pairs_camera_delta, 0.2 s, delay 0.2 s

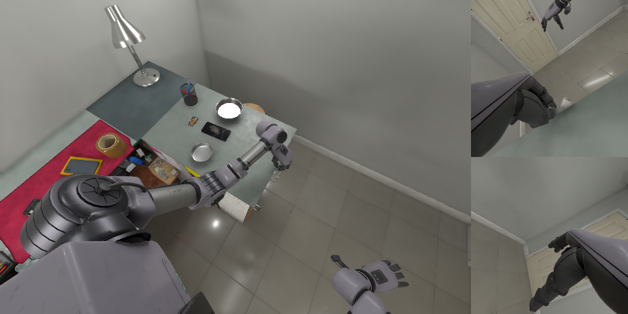R 520 429 625, 51 56 66, 82 -54 -18, 96, tips 15 -12 123, 26 105 124, 5 106 125, -16 106 122, -40 102 103. L 205 49 813, -1 49 87, -85 -46 24, 0, tips 14 -44 122, 21 -55 125, 5 -53 124, -12 -43 56, -28 -40 51. Base. Camera 967, 0 -44 -90

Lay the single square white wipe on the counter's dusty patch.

R: position x=+0 y=+0 z=+0 thumb thumb_x=+0 thumb_y=+0 thumb_z=+0 index index_x=+0 index_y=+0 index_z=+0 middle middle_x=+0 middle_y=+0 middle_z=+0 ring ring_x=+0 ring_y=+0 ring_z=+0 | L: position x=-28 y=-17 z=+6 rotation rx=+3.0 ry=+0.3 rz=-0.2 grip=+1 thumb thumb_x=+3 thumb_y=-14 thumb_z=-6 index index_x=-1 index_y=+10 index_z=-4 middle middle_x=+0 middle_y=+6 middle_z=-3 ring ring_x=+0 ring_y=+0 ring_z=+0 little little_x=+0 little_y=+0 little_z=+0 | base forward=+0 left=+0 turn_left=+0.0
